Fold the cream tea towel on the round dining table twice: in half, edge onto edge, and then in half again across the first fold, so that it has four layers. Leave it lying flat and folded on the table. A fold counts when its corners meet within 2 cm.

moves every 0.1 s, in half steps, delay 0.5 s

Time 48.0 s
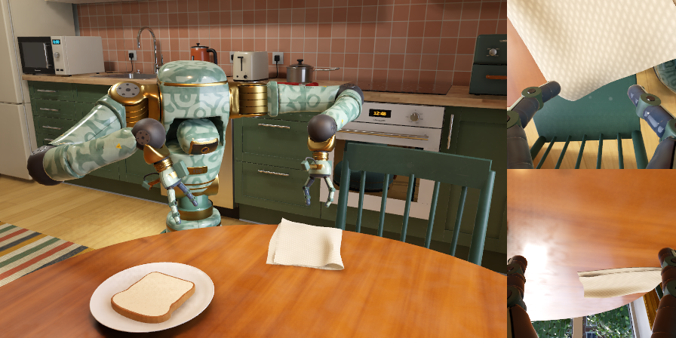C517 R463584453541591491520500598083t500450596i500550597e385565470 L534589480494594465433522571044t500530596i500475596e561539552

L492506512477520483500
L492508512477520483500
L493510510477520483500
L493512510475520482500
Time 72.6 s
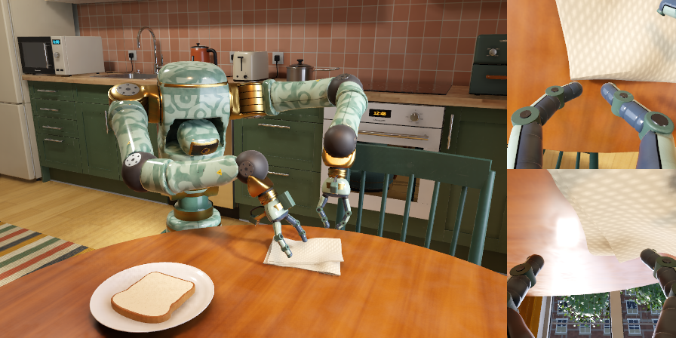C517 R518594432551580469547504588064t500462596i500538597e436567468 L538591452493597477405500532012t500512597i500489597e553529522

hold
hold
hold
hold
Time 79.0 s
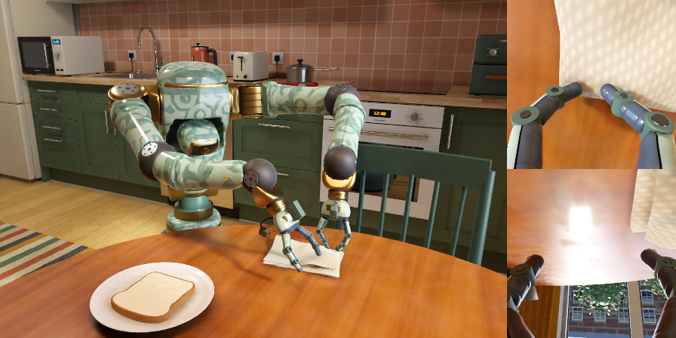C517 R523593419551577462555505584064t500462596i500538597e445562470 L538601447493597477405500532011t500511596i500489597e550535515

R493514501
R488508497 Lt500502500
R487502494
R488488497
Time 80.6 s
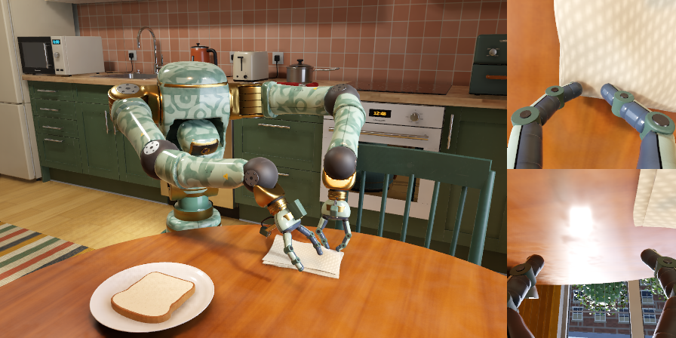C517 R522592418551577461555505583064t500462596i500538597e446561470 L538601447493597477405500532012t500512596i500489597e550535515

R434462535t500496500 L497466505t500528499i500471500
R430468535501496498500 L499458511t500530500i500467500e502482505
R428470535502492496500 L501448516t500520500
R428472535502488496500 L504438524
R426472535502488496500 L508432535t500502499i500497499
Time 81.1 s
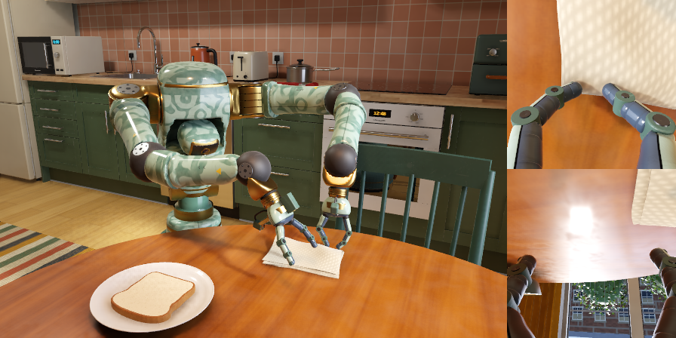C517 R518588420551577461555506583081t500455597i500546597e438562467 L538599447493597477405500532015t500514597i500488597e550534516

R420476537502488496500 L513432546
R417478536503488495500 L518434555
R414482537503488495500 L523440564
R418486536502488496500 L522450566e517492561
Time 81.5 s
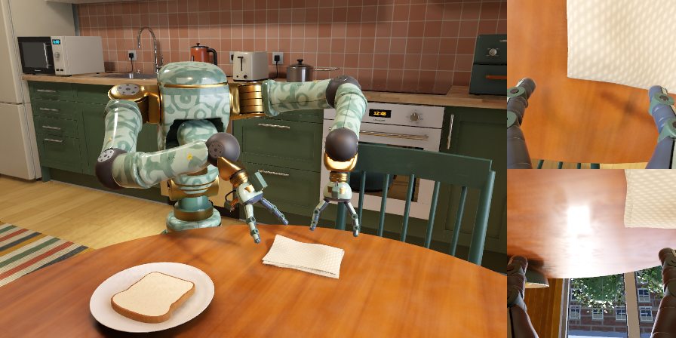C517 R504581427553576463553504585083t500450596i500550597e422565463 L538590448493597477405500532083t500547597i500454598e551530519

R446492525501492498500 L514470544
L503488517
hold
hold
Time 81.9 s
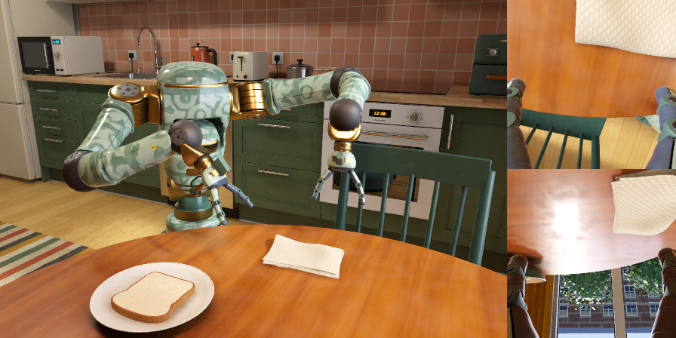C517 R487576434558575469545502589083t500450597i500550597e404566464 L542576457493597477405501532083t500549596i500451597e556525530

R534510512498500508500 L496500503
R569524522495498515500
R582534523493498519500
R576540521492498521500
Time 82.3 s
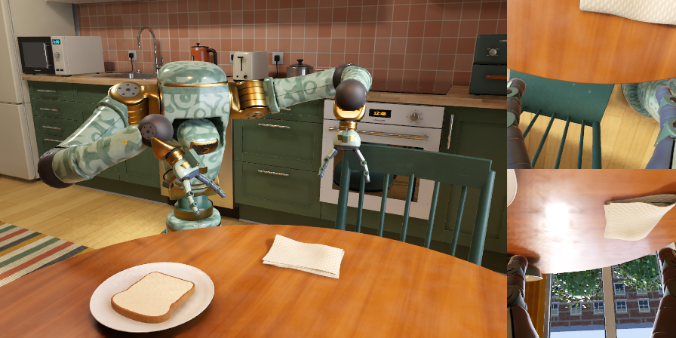C517 R476574439561574473540500592083t500450597i500550597e392565467 L545569466493597477405500532083t500549596i500451597e558524539

R572550516492498521500
R566556511493498519500
R551554504495500511500
R537548497
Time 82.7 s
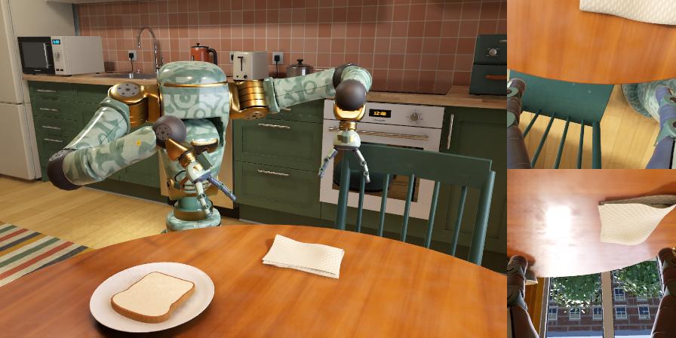C517 R484577441557577473539504592083t500450597i500550597e400566465 L545570466493597477405500532083t500549596i500451597e558524539

R518540491
R506528487
R499518488
R496512489
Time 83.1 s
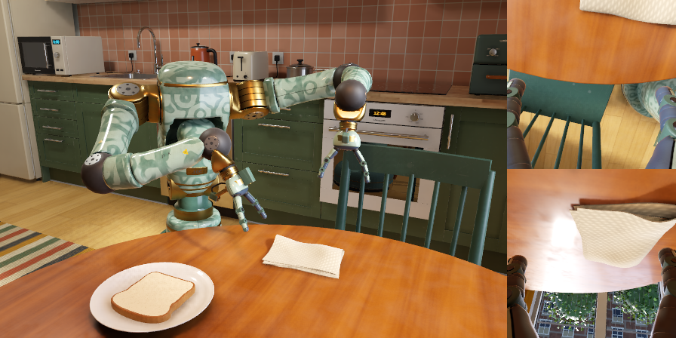C517 R500587444546583469536514592083t500450597i500550597e418567464 L545570466493597477405500532083t500549596i500451597e558524539

R497510488
R497504488
R497490492
R495478496
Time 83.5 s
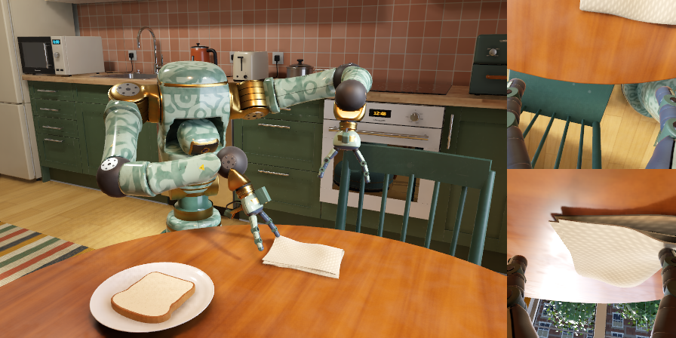C517 R505596442544584468536516592083t500450597i500550597e423570466 L545570466493597477405500532083t500549596i500451597e558524539

R492470498
R489466499
R479460499
R468454498
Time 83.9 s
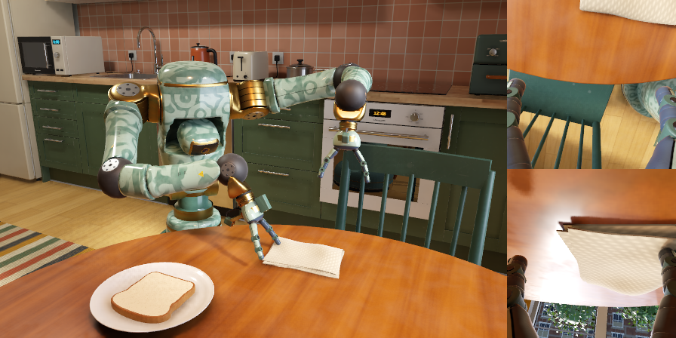C517 R505598439544584468536516592083t500450597i500550597e423570466 L545570466493597477405500532083t500549596i500451597e558524539

R452450499501500494500
R439448502502500487500
R428450508502502486500
R421456513502502486500
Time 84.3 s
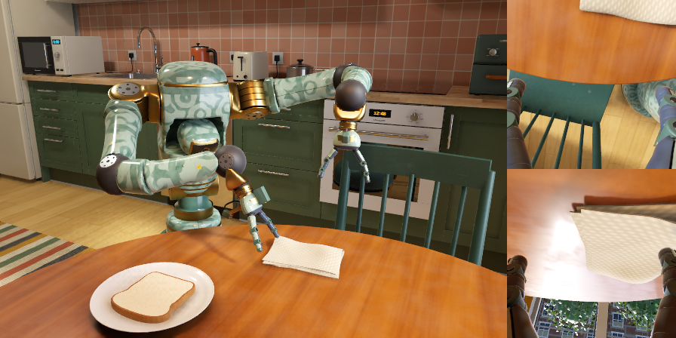C517 R504593438544584468536516592083t500450597i500550597e423568465 L545570466493597477405500532083t500549596i500451597e558524539

R412466518502502486500
R413474521502502486500
R444484515
hold
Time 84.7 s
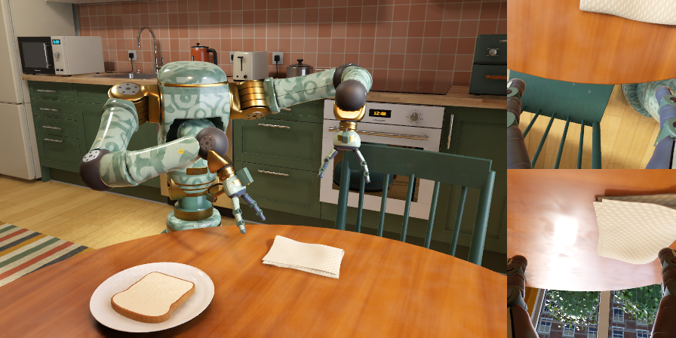C517 R495583438548582468537514592083t500450597i500550597e414565463 L545570466493597477405500532083t500549596i500451597e558524539

hold
R497500501
hold
hold
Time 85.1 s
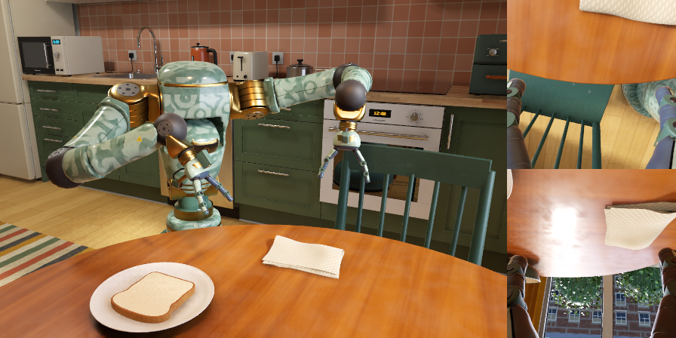C517 R478575441556577469540508591083t500450597i500550597e395564466 L545570466493597477405500532083t500549596i500451597e558524539

hold
hold
hold
hold
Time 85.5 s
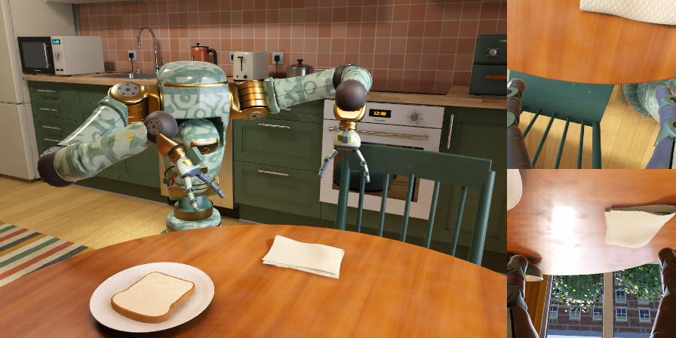C517 R476574442557576469540507591083t500450597i500550597e392564467 L545570466493597477405500532083t500549596i500451597e558524539

hold
hold
hold
hold
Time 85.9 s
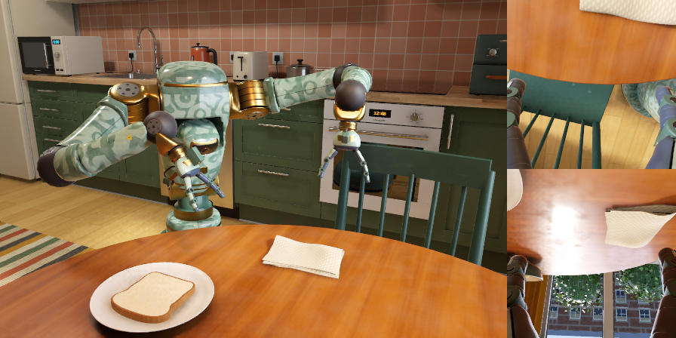C517 R476574442556576469540507591083t500450597i500550597e392564467 L545570466493597477405500532083t500549596i500451597e558524539

hold
hold
hold
hold
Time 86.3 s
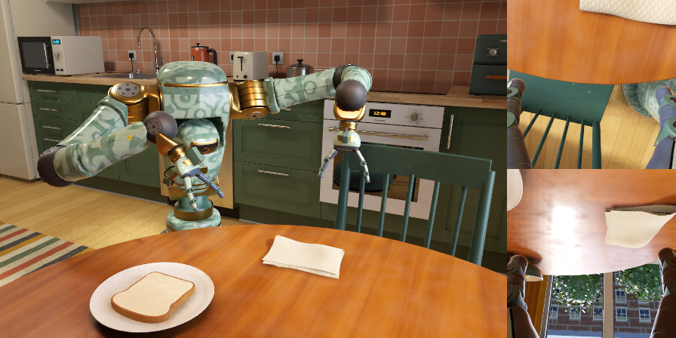C517 R476574442556576469540507591083t500450597i500550597e392564467 L545570466493597477405500532083t500549596i500451597e558524539

done
